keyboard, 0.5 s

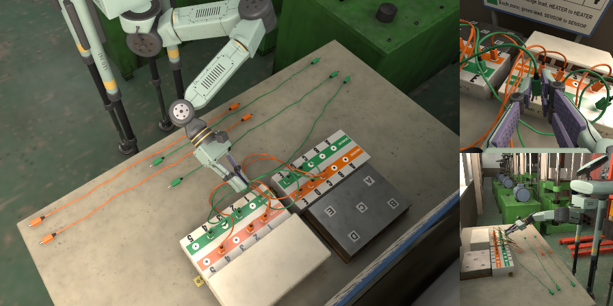R 40 884 440, 66 40 -64, -62 -18 -76, 13. Base. Camera 1009, 1 86 52, 100 -1 0

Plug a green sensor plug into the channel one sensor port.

> d12 f6 s16 k3 e10 l15 x13
